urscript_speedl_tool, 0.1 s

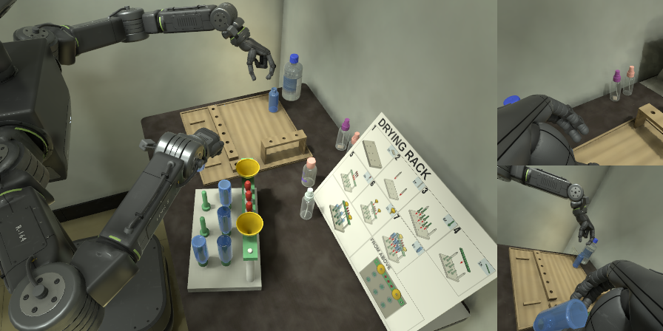R -115 644 605, -12 95 27, 46 -19 87, 27, tips 12 17 105, 20 57 105, 5 57 105, -9 35 50, -18 34 45. L 31 705 990, 6 83 -55, -97 -7 -22, 32, tips 13 -17 105, 20 -62 105, 6 -62 106, -9 -34 56, -18 -32 50. Base. Camera 875, -1 75 67, 100 1 0

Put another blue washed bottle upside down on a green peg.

speedl(in_tool([-0.023, -0.092, -0.011, 0.25, -0.41, -0.40]), a=5) # right
rq_move(216) # right
set_thumb([0.000, 0.000, 0.000]) # right
set_index([0.000, 0.000, 0.000]) # right
set_middle([0.000, 0.000, 0.000]) # right
set_ring([0.000, 0.000, 0.000]) # right
set_little([0.000, 0.000, 0.000]) # right
speedl(in_tool([-0.027, -0.053, -0.001, 0.03, -0.64, 0.06]), a=5) # left
rq_move(152) # left
set_thumb([0.000, 0.000, 0.000]) # left
set_index([0.000, 0.000, 0.000]) # left
set_middle([0.000, 0.000, 0.000]) # left
set_ring([0.000, 0.000, 0.000]) # left
set_little([0.000, 0.000, 0.000]) # left
set_base([0.000, 0.000, 0.00])
